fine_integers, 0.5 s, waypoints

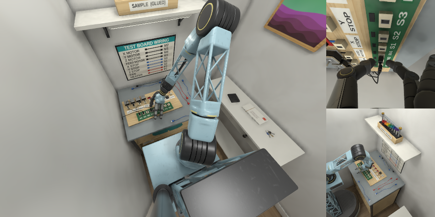R 538 70 75, -2 55 -84, -100 -3 0, 28, tips 0 -27 176, 30 125 157, 0 25 178, -30 125 157. Base. Camera 5 177 900, 50 -20 -84, -37 -93 0
53842,7020,7528,-19238,18647,5783,2826,0,-2672,17610,3034,12484,15690,0,2485,17849,-3034,12453,15714,0,0,0

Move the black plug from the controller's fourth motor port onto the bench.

53700,7886,6322,-19234,18654,5750,2810,0,-2587,17595,3034,12482,15696,0,2402,17846,-3034,12458,15709,-1,-1,-1
